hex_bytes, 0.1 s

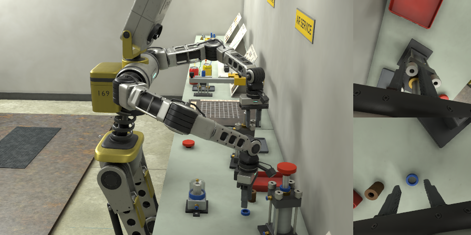R 241 811 1382, 0 100 0, -38 0 -92, 50. L 312 669 1752, 0 100 0, -99 0 -10, 29. Base. Camera 865, 0 34 94, 100 0 0

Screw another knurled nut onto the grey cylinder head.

8008008008008008008C27F9800800801800A3FFE3800800800
